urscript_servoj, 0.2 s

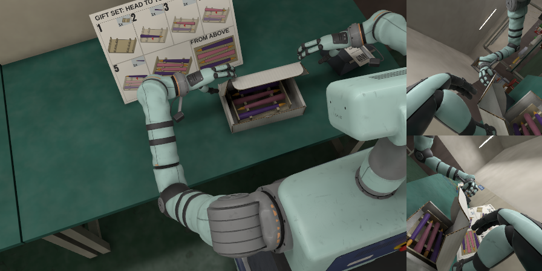R joints 32 56 -22 112 116 -58 -28, 468 -146 172, 20 42 -88, 23 86 46, 60, tips 12 3 105, 17 75 106, 4 75 106. L joints 31 23 3 94 132 -100 -30, 473 116 181, 5 -70 -71, -3 71 -70, 60, tips 13 -3 104, 18 -76 105, 4 -76 105. Torso joints 251. Base. Camera -75 312 1065, 42 -9 -90, -32 -95 -5
servoj([0.5604, 0.9830, -0.3814, 1.9472, 2.0204, -1.0121, -0.4948]) # right
rq_move(65) # right
set_thumb([0.012, 0.003, 0.105]) # right
set_index([0.017, 0.075, 0.106]) # right
set_middle([0.004, 0.075, 0.106]) # right
servoj([0.5496, 0.3973, 0.0438, 1.6479, 2.3014, -1.7506, -0.5221]) # left
rq_move(66) # left
set_thumb([0.013, -0.003, 0.104]) # left
set_index([0.018, -0.076, 0.105]) # left
set_middle([0.004, -0.076, 0.105]) # left
set_torso([0.251])
set_base([0.000, 0.000, 0.0000])

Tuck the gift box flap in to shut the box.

servoj([0.5350, 0.9164, -0.3757, 1.9512, 1.9926, -0.9518, -0.5239]) # right
set_thumb([0.013, 0.003, 0.105]) # right
set_middle([0.004, 0.076, 0.106]) # right
servoj([0.5692, 0.4106, 0.0228, 1.6934, 2.1474, -1.6978, -0.4676]) # left
rq_move(67) # left
set_index([0.018, -0.076, 0.106]) # left
set_middle([0.003, -0.075, 0.105]) # left
set_base([0.000, 0.000, 0.0001])
